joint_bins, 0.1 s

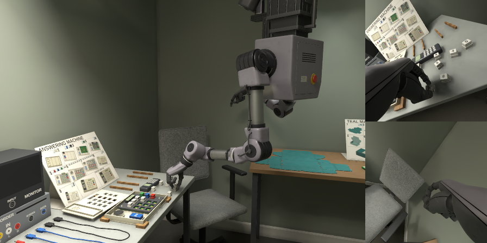R joints 34 28 98 28 -94 4, 592 -425 369, 0 0 -100, 100 0 0, 0, tips 33 78 94, 26 110 121, 5 40 64, -11 37 59, -27 36 54. L joints -12 1 93 -27 -55 51, 392 339 25, 0 0 -100, -77 -64 0, 2, tips 14 -34 125, 22 -60 126, 5 -43 74, -11 -40 66, -27 -38 59. Torso joints 730. Base. Camera -631 1177 543, 75 -65 -14, -66 -75 -1

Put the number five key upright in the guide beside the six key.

128 128 128 128 128 128 0 128 128 128 128 128 128 128 128 128 128 128 128 128 128 128 128 128 132 129 125 126 0 128 126 127 128 130 127 128 128 127 128 128 127 128 128 127 128 128 128 128
